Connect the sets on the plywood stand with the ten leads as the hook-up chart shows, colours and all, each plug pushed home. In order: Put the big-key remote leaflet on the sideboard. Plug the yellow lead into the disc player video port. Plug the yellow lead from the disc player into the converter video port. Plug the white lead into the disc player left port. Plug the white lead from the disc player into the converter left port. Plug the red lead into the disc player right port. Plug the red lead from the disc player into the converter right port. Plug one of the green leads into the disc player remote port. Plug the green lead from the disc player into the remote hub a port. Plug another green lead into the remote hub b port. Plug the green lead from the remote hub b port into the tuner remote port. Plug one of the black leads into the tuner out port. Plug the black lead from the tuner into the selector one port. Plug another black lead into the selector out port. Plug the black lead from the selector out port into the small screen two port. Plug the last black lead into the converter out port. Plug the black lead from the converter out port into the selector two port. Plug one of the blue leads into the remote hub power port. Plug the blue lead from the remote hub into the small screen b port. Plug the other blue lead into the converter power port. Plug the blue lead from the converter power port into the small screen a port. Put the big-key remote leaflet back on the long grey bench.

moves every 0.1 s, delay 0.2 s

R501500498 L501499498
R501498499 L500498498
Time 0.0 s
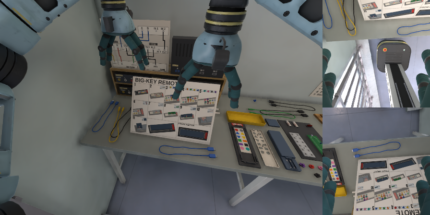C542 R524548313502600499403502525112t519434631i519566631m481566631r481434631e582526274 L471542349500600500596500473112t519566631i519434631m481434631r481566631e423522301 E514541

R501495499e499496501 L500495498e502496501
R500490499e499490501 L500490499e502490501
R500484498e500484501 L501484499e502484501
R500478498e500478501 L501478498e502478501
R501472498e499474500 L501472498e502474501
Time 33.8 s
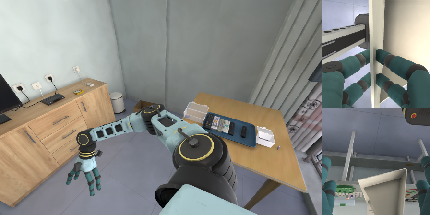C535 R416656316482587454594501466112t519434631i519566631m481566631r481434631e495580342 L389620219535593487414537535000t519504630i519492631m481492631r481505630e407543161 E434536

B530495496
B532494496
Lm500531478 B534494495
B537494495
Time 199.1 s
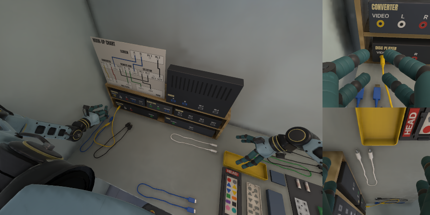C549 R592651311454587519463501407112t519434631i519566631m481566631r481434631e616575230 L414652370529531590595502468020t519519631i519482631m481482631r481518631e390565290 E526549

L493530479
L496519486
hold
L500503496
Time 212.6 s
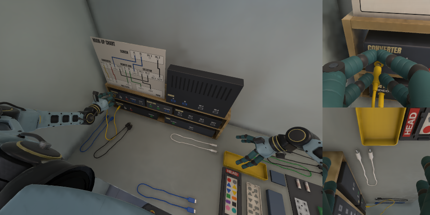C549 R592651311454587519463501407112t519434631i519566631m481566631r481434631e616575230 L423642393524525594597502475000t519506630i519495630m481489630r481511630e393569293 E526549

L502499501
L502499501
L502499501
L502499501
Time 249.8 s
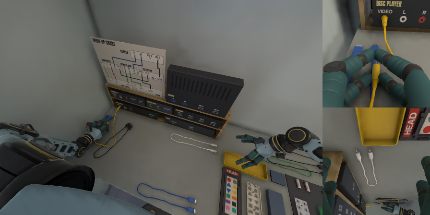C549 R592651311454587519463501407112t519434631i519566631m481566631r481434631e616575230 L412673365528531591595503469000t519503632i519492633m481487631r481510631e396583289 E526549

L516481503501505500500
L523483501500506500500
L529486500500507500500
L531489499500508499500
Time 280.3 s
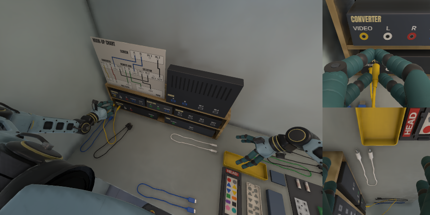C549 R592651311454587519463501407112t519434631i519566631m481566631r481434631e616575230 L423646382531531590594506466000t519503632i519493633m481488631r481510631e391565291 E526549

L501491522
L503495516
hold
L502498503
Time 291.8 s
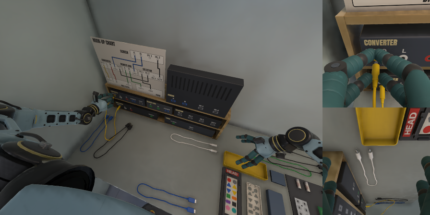C549 R592651311454587519463501407112t519434631i519566631m481566631r481434631e616575230 L423643390528530591594508468000t519503632i519493633m481488631r481510631e392567293 E526549

L502497501502501498500
hold
hold
hold
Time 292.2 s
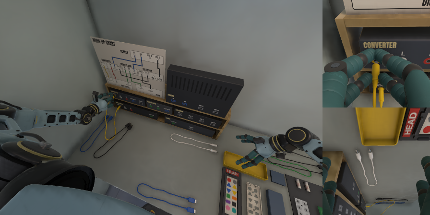C549 R592651311454587519463501407112t519434631i519566631m481566631r481434631e616575230 L424642391530528591594506467000t519503632i519493633m481488631r481510631e392568293 E526549

L501499499500500500500
hold
hold
hold
L500499498
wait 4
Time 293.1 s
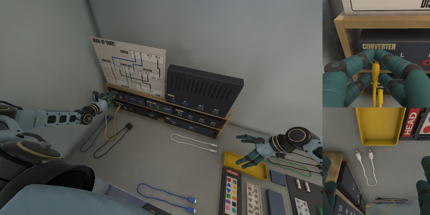C549 R592651311454587519463501407112t519434631i519566631m481566631r481434631e616575230 L424642391530528591594506467000t519503632i519493633m481488631r481510631e392568293 E526549

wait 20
L500499499
L499499500
hold
hold
L500500499
hold
hold
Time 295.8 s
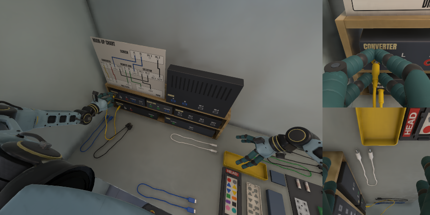C549 R592651311454587519463501407112t519434631i519566631m481566631r481434631e616575230 L423642391530528591594506467000t519503632i519493633m481488631r481510631e392568293 E526549

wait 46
L500499499
L501499500
hold
L501499501
L501499501
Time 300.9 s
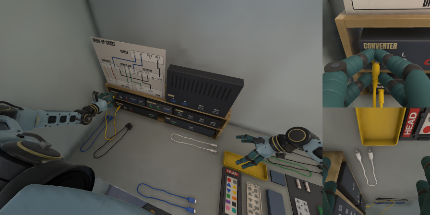C549 R592651311454587519463501407112t519434631i519566631m481566631r481434631e616575230 L423642391530528591594506467000t519503632i519493633m481488631r481510631e392568293 E526549

L501499502
hold
L501499502
hold
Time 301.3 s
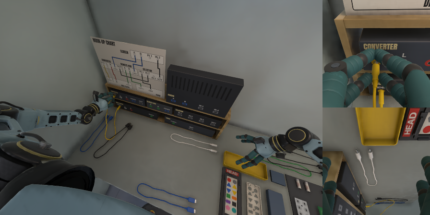C549 R592651311454587519463501407112t519434631i519566631m481566631r481434631e616575230 L424642392530528591594506467000t519503632i519493633m481488631r481510631e393569293 E526549

L500499499
hold
hold
hold
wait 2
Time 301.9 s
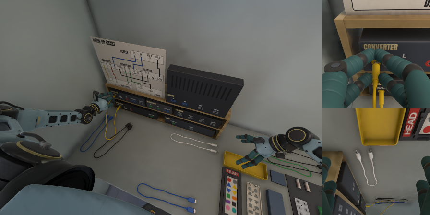C549 R592651311454587519463501407112t519434631i519566631m481566631r481434631e616575230 L424642392530528591594506467000t519503632i519493633m481488631r481510631e393569293 E526549

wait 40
Lt500484491i500525486m500521490r500479489
Lt500476485i500535475m500532481r500468480
Lt500472481i500541468m500537474r500463473
Lt500473481i500541468m500537474r500462473
Lt500473481i500541468
Li500541467
hold
hold
hold
hold
hold
hold
L501498501
hold
L501498502
L501499502
hold
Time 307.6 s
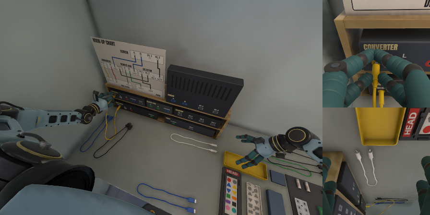C549 R592651311454587519463501407112t519434631i519566631m481566631r481434631e616575231 L424642392530528591594506467000t519502631i519493633m481489631r481509631e393569294 E526549

hold
hold
hold
hold
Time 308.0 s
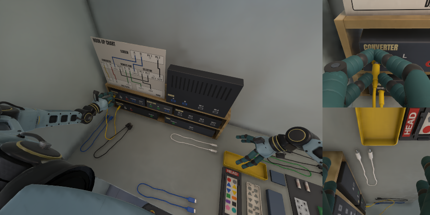C549 R592651311454587519463501407112t519434631i519566631m481566631r481434631e616575231 L424642393530528591594506467000t519502631i519493633m481489631r481509631e393569294 E526549

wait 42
L501498502
hold
L501499503
hold
L502500502
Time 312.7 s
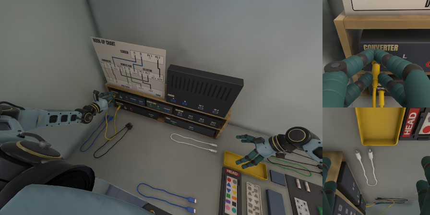C549 R592651311454587519463501407112t519434631i519566631m481566631r481434631e616575231 L424642393530528591594506467000t519502631i519493633m481489631r481509631e393569294 E526549

hold
hold
L502498502
hold
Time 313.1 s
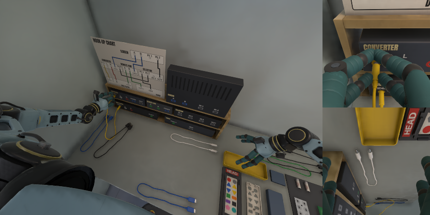C549 R592651311454587519463501407112t519434631i519566631m481566631r481434631e616576231 L424643393530528591594506467000t519502631i519493633m481489631r481509631e393569294 E526549

L502497502
hold
L502498503
hold
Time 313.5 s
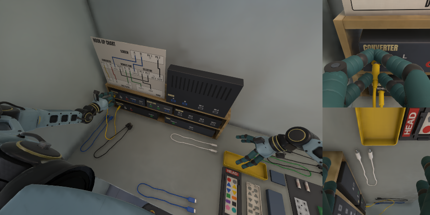C549 R592651311454587519463501407112t519434631i519566631m481566631r481434631e616576231 L424642393530528591594506467000t519502631i519493633m481489631r481509631e393569294 E526549

hold
L501499502
hold
hold
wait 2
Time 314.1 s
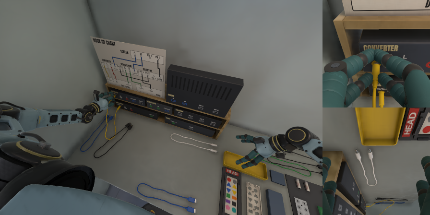C549 R592651311454587519463501407112t519434631i519566631m481566631r481434631e616576231 L424642393530528591594506467000t519502631i519493633m481489631r481509631e393569294 E526549

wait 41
L502498503
hold
hold
L502499504
hold
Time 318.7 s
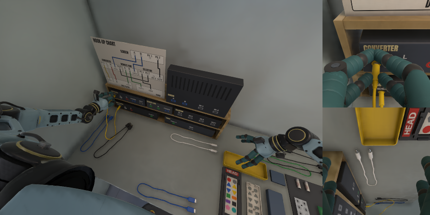C549 R592651311454587519463501407112t519434631i519566631m481566631r481434631e616576231 L424642393530528591594506467000t519502631i519493633m481489631r481509631e393569294 E526549

L502500503
L503499503
hold
hold
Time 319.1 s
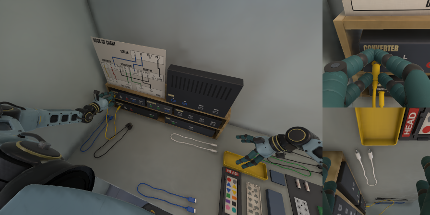C549 R592651311454587519463501407112t519434631i519566631m481566631r481434631e616576231 L424642394530528591594506467000t519502631i519493633m481489631r481509631e393570294 E526549

L503498503m500537474
L503497504
L502497504
hold
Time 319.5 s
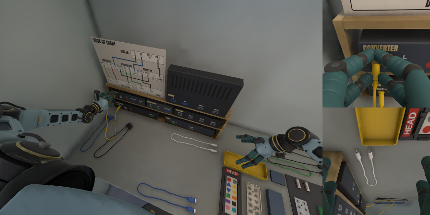C549 R593651311454587519463501407112t519434631i519566631m481566631r481434631e616576231 L424642394530529591594506467000t519502631i519493633m481489631r481509631e393570294 E526549

L501499504
hold
hold
L502500504
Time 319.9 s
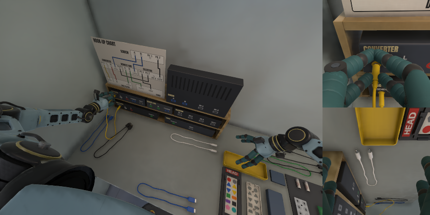C549 R593651311454587519463501407112t519434631i519566631m481566631r481434631e616576231 L424642394530529591594506467000t519502631i519493633m481489631r481509631e393569294 E526549

L503500503
hold
L503499503
L503498504
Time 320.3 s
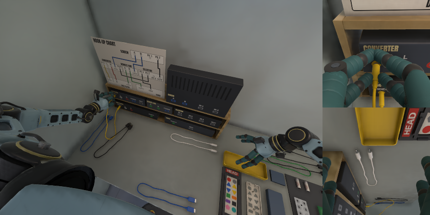C549 R593651311454587519463501407112t519434631i519566631m481566631r481434631e616576232 L424643394530529591594506467000t519502631i519493633m481489631r481509631e393570295 E526549

hold
L503497503
L502497504
L502498504
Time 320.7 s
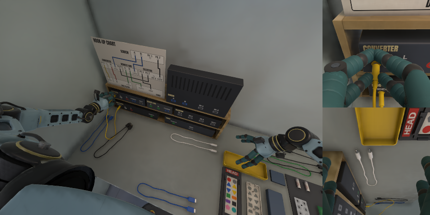C549 R593651311454587519463501407112t519434631i519566631m481566631r481434631e616576232 L424642394530529591594506467000t519502631i519493633m481489631r481509631e393570295 E526549

hold
hold
L502499502
hold
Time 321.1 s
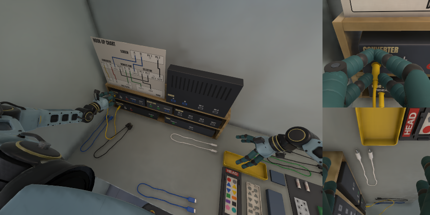C549 R592651311454587519463501407112t519434631i519566631m481566631r481434631e616576231 L424642394530529591594506467000t519502631i519493633m481489631r481509631e393570294 E526549

hold
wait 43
L502499503
L502499504
hold
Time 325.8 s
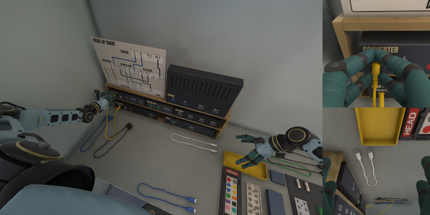C549 R592651311454587519463501407112t519434631i519566631m481566631r481434631e616576231 L424642394530528591594506467000t519502631i519493633m481489631r481509631e393570294 E526549

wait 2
L502499503
L503499503
L503499504
hold
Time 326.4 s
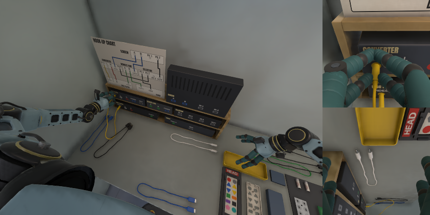C549 R592651311454587519463501407112t519434631i519566631m481566631r481434631e616576231 L424642395530528591594506467000t519502631i519493633m481489631r481509631e394570295 E526549

L502498503
L502498504
hold
hold
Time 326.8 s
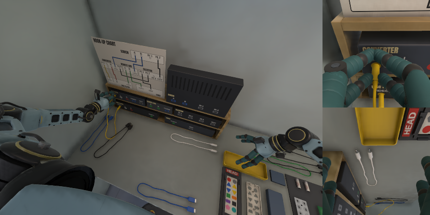C549 R593651311454587519463501407112t519434631i519566631m481566631r481434631e616576232 L425642395530529591594506467000t519502631i519493633m481489631r481509631e394570295 E526549

hold
L502499504
hold
hold
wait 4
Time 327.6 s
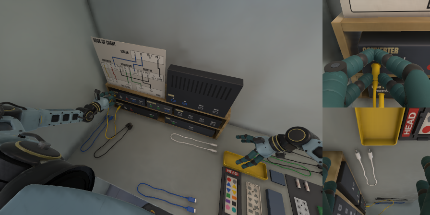C549 R593651311454587519463501407112t519434631i519566631m481566631r481434631e616576232 L425642395530529591594506467000t519502631i519493633m481489631r481509631e394570295 E526549

hold
hold
hold
hold
L502499505
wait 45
L501500502501500500500
hold
hold
L501499502
L501499501
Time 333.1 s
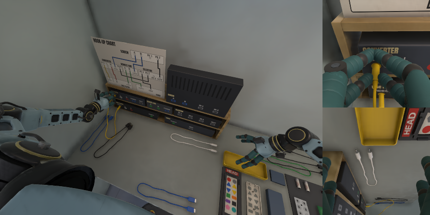C549 R592651311454587519463501407112t519434631i519566631m481566631r481434631e616576231 L424642395530529591594506467000t519502631i519493633m481489631r481509631e394570295 E526549

hold
L501499501
hold
hold
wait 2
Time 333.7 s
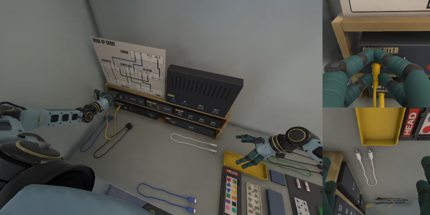C549 R592651311454587519463501407112t519434631i519566631m481566631r481434631e616576231 L424642394530529591594506467000t519502631i519493633m481489631r481509631e393570294 E526549

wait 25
L500499500
L499499499
L499499497r500463472
L499499496
L499500495
L499500494
hold
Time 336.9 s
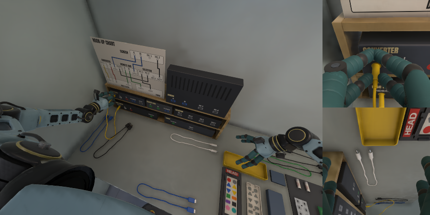C549 R592651311454587519463501407112t519434631i519566631m481566631r481434631e616575230 L424642394530528591594506467000t519502631i519493633m481489631r481509631e393569293 E526549

L499499495
hold
hold
hold
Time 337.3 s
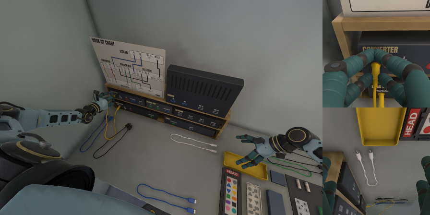C549 R592651310454587519463501407112t519434631i519566631m481566631r481434631e616575230 L424642393530528591594506467000t519502631i519493633m481489631r481509631e393569293 E526549

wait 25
L499499497
L499499499
L500499501
L501499503
hold
